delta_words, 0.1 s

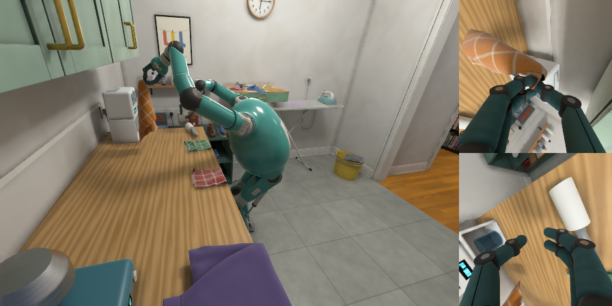R -309 417 1440, -51 86 -4, 86 50 -9, 27, tips 0 -23 145, 12 21 147, -12 21 147. L -429 152 1132, -75 64 16, -64 -76 6, 0, tips 0 6 147, 12 -6 147, -12 -4 148. Base. Camera 1433, 1 44 90, 100 -3 0

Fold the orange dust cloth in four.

R right 0 open 1t500499501i500500500m500500500 L right 0t500477488i500517492m500518490
